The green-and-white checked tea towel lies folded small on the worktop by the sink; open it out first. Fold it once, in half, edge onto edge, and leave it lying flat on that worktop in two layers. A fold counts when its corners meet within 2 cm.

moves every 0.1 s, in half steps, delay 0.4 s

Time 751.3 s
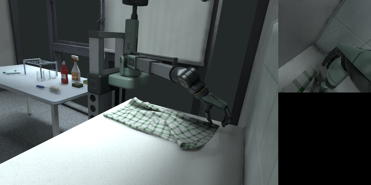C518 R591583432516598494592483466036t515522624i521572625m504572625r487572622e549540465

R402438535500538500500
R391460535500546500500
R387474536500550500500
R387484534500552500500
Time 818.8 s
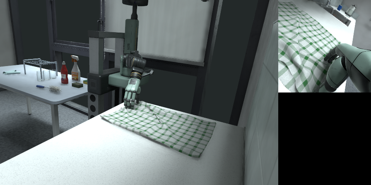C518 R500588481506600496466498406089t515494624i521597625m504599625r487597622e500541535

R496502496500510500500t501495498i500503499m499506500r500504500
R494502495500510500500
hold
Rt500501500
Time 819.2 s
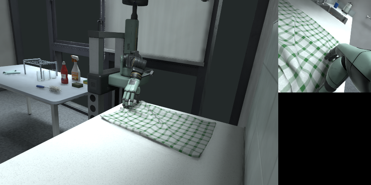C518 R499588480506600495461498408096t515488623i521602625m504605624r487602622e501541534

R500496497t500504502m500500501
R501488499
R501476499502500504500t500504502m500498501
R503464500503500508500m500497500
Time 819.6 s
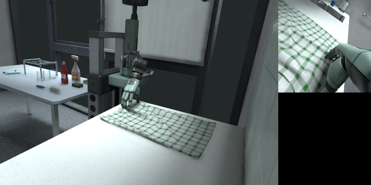C518 R498588479506600495457498410096t516484621i521604624m504609624r487605622e501541533

R503446500506500511500m500497500
R504438498506500511500m500498500
R503448500
Rt500499500m500499500
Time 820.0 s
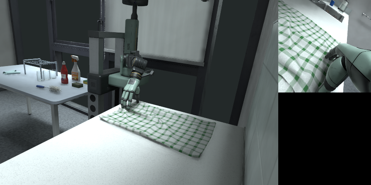C518 R498587479505600495457497410096t515488623i521604624m504608625r487605622e502539533

hold
hold
R501498499
hold
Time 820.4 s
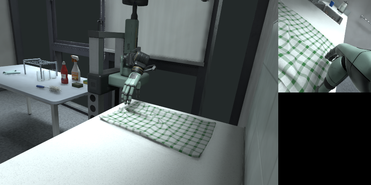C518 R498578479500600498457498410096t515489624i521604624m504606625r487605622e504532531

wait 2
R498498493t500505501i500493501m500497500r500497500
R495498485t500508501i500490501m500493500r500493500
R492500473t500511501i500488501m500490500r500491500
R489500468500498500500t500511501i500489500m500490500r500490500
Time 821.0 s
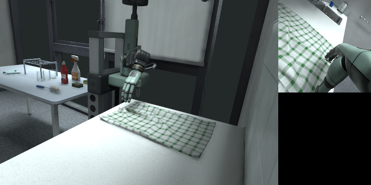C518 R498578479499600498457498410096t515488623i521604624m504605625r487605622e504532531

R487500461t500508500i500496500m500490500r500490500
R484500458500496500500i500497500m500495500r500495500
R484502455t500502498i500498500m500495500r500495500
R483504454t500501500
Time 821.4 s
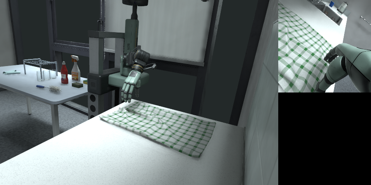C518 R497577477499600498457498410082t515497625i521592626m504596625r487597622e503532528

R484504452499498501500i501500500m500499500
R483506454499496501500t500508500i500496500m500498500
R484506458t499500500i500499500m500499500
R485510461t500501500i500498500m500498500
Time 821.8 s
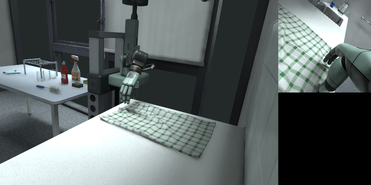C518 R495578471499600498458498409068t515505624i521587626m504588625r487588622e500532522

R489510465500498500500t500498500i500502500m499500500
R490514469m500501500
R494520480498498496500m500501500
R495528490496500493500
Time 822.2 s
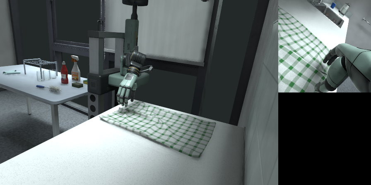C518 R492579464499600498460497408063t515508625i521585626m504586625r487587622e498533515

R497534497495500490500
R499538499495500490500
R500534500497500492500
R501526499
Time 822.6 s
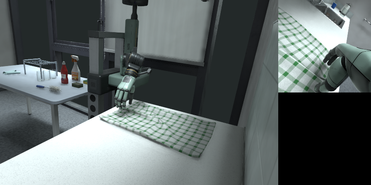C518 R490581459500600498461498408065t515507625i521586626m504587625r487587622e496535512

R501516501
R501510501t500498500i500502500m500502500r500502500
R500506500
R498506496500502500500t500497500i500502500m500502500r500502500
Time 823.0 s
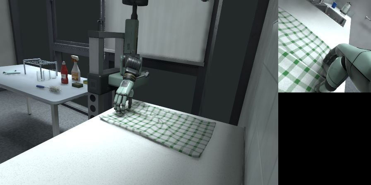C518 R490587459505600495461498408065t515507625i521586626m504587625r487587622e494540513

R497504494500504500500t499494500i500503500m500504500r500503500
R498504493i500502500m500503500r500502500
R497504494499504501500t499492499i500504500m500507500r500504500
R497504494499504501500i500502500m500506500r500502500
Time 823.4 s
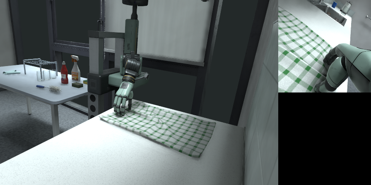C518 R490588459506600495461498408066t516507625i521588626m504588625r487589622e494541513

R497504494499504501500t500491499i500505500m500509500r500505500
R497504494500504500500t500494499i500502500m500506500r500502500
R497504494500504500500t500491499i500504500m500508500r500505500
R497504494501504501500t499494499m500505500r500502500
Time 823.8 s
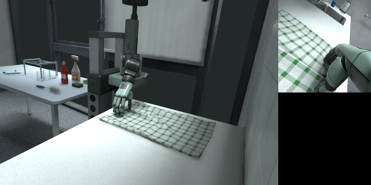C518 R489588458506600495459498409075t515502624i521592626m504592625r487592622e494541512

R497502494t500492499i500505500m500509500r500505500
R498502493500504500500t500496500i500502500m500506500r500502500
R497502492500504500500t500494499i500504500m500509500r500505500
R497502492t500498499m500505500r500503500
